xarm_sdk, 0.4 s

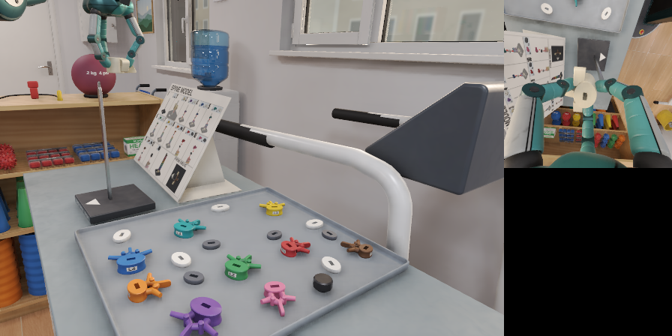R 477 387 1206, 0 0 -100, -93 38 0, 37, tips 0 -30 152, 18 10 152, -26 15 152. Base. Camera 272 -439 1231, 55 77 -31, 82 -57 4
arm.set_servo_cartesian([476.6, 386.7, 1206.4, -179.8, -0.1, -112.3])
arm.set_gripper_position(213)
arm.move_thumb(0.0, -30.2, 151.5)
arm.move_index(17.9, 10.4, 151.6)
arm.move_middle(-25.6, 14.8, 152.1)
base.move(0.0, 0.0, 0.0)

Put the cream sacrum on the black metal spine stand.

arm.set_servo_cartesian([462.5, 415.5, 1206.0, -179.9, 0.0, -112.3])
arm.set_gripper_position(127)
arm.move_thumb(0.0, -17.8, 146.9)
arm.move_index(6.9, -1.6, 144.6)
arm.move_middle(-12.6, 3.8, 146.2)
